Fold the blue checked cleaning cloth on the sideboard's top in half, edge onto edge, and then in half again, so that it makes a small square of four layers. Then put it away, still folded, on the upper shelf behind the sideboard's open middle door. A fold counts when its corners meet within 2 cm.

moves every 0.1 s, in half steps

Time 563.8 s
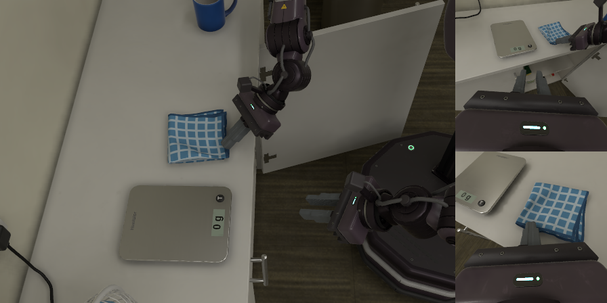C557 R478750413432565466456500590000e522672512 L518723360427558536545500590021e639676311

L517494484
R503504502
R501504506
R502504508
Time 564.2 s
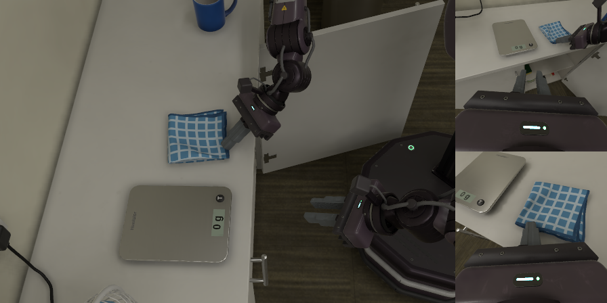C557 R478750414431564466456500590000e522673512 L519723359427558536545500589021e642675311

R503504511
R504504512
R504504512
R503504511 L503498499
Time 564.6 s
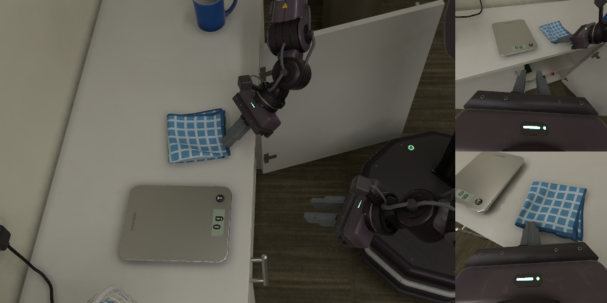C557 R478750415431564466456501590000e523672513 L519723359427558536545500589021e642675311

R504504509
R503502507501500498510
R502490504501500498507
R501476503502500501528
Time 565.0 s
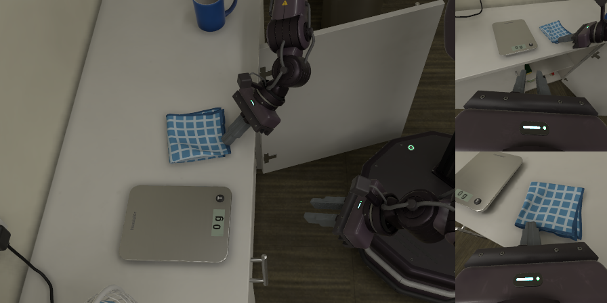C557 R478749416432565466456500590006e524671514 L519723359427558536545500589021e642675311

R502460497499504502500
R504454490498506503534
R502458489500508504500
R504468490500506504500
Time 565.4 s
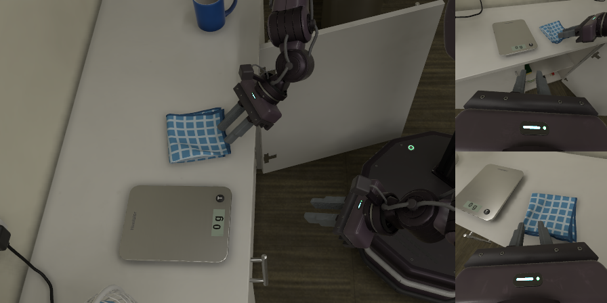C557 R478740415429563469460500592035e523670514 L519723359427558536545500589021e642675311

R501482494
L502500501
hold
hold
R488502493502506501500
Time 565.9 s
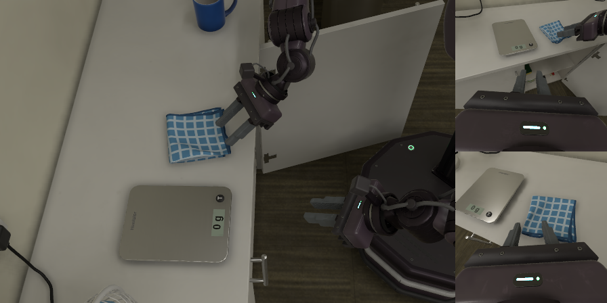C557 R478739414428562469461500592044e523670513 L519723359427558536545500589021e642675311

R472504485503514502497
R455508474508520503500
R448510470510524504500
R455512474510522504500
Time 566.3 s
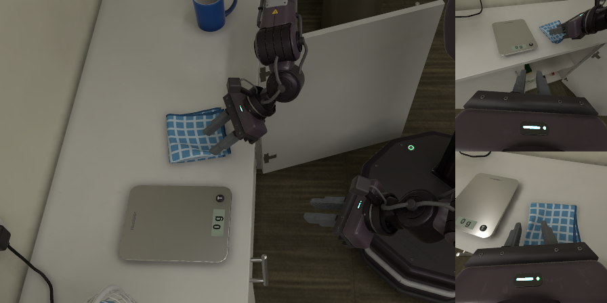C557 R468741409423562482473495596041e516677500 L519723359427558536545500589021e642675311

R468514483508518503500
R482518491503510502500
R492520495
R496520500
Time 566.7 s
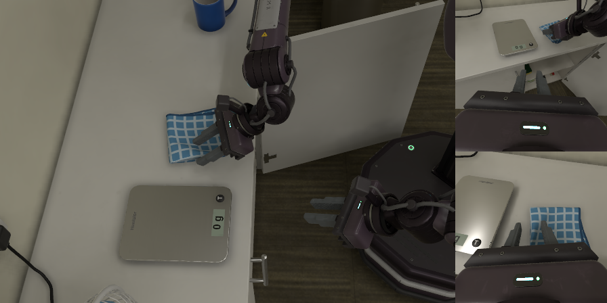C557 R463745407422561491482491598041e513682491 L519723359427558536545500589021e642675311

R497520501
R498522499
R500520500500500500490
R501510503
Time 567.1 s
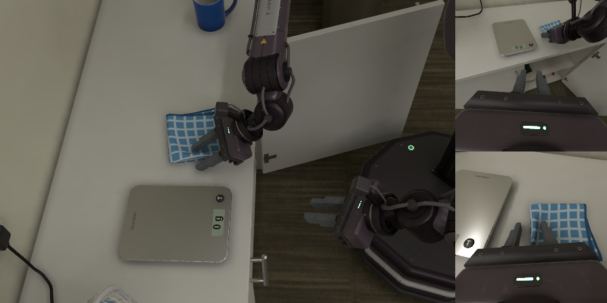C557 R462750406421561491482492598041e513682491 L519723359427558536545500589021e642675311

R502506508500500500481
R500504512
R499504513503500499484
R500504512
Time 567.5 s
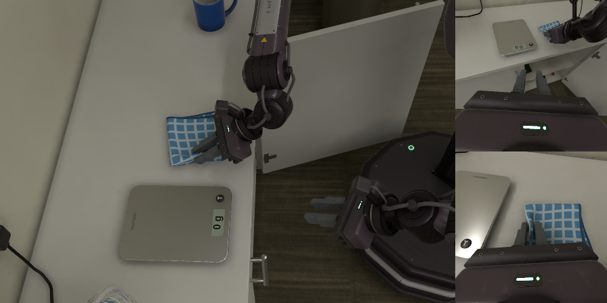C557 R462750408421561491482491598014e514681492 L519723359427558536545500589021e642675311

R503504511501500498493
R502504513501500498493
R502504508
R503504507
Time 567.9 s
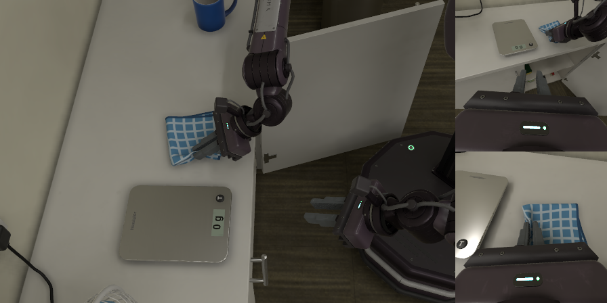C557 R461750409421561491482491598007e514681493 L519723359427558536545500589021e642675311

hold
R502504504
hold
hold
R503488507497492498500
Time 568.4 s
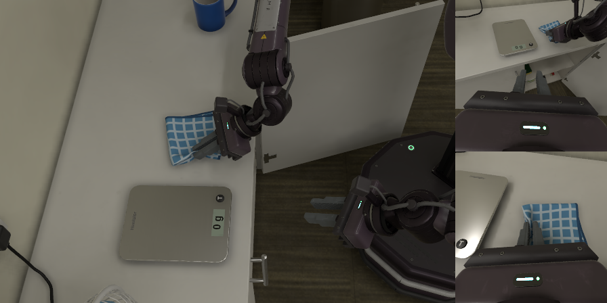C557 R462749410421561490481492598007e514681494 L519723359427558536545500589021e642675311

R503472511495484497500
R502452513492480497500
R504440512490474496490
R506434513492470497500
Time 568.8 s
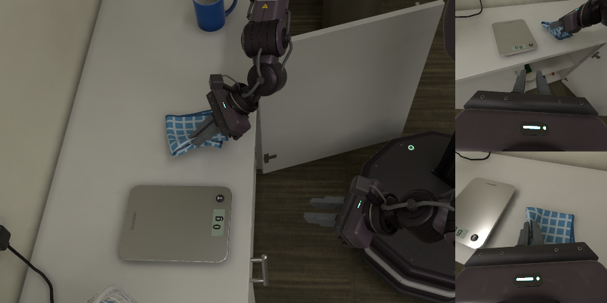C557 R462739413426562473465498593006e518673506 L519723359427558536545500589021e642675311

R508434514494470499500 L503498499
R510432514496470500500
R512432515497468501500
R514432516499466502500
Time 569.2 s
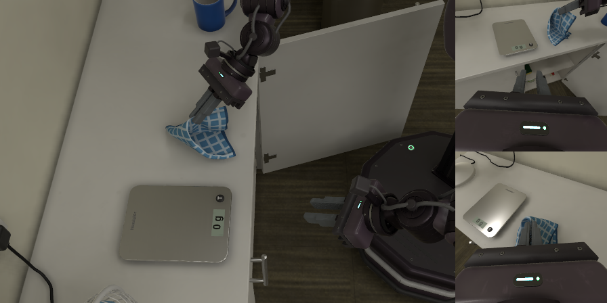C557 R464725416435561455443500582002e527665519 L519723359427558536545500589021e642675311

R515436514499468502500
R513452510499476502500
R507466507500484500500
R505482503500492500500
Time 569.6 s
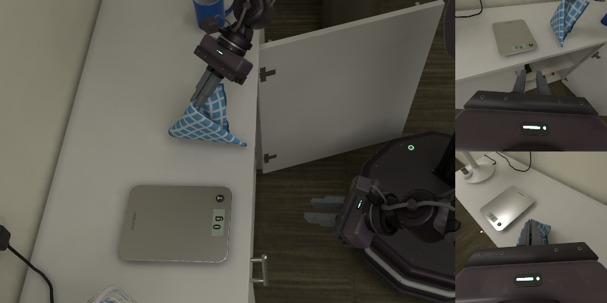C557 R465715418443560445431500572002e535661525 L519723359427558536545500589021e642675311

hold
hold
hold
hold
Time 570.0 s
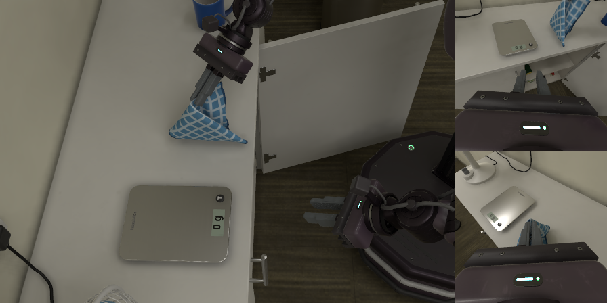C557 R466715418443560445431500572002e535661526 L519723359427558536545500589021e642675311

hold
R504498500
hold
hold
